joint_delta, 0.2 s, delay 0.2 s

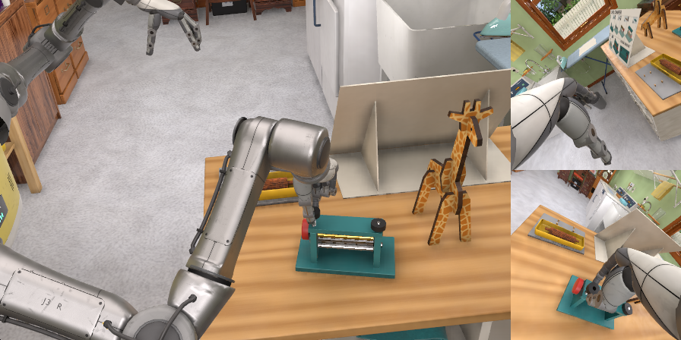R joints 56 33 -23 97 69 -91 -8, 702 -127 132, 0 0 -100, 49 87 0, 11, tips 15 32 134, 17 70 135, 7 49 67, -11 46 60. L joints 15 82 22 130 82 -96 40, 490 464 266, 0 0 -100, -100 0 0, 104, tips 9 10 133, 25 -112 135, 6 -113 135, -11 -113 131. Torso joints 642. Camera 510 -903 758, 10 83 -55, 98 -17 -8

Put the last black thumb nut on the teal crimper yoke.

R493500499503497504498489t498511498i502490497m500499501r500499501
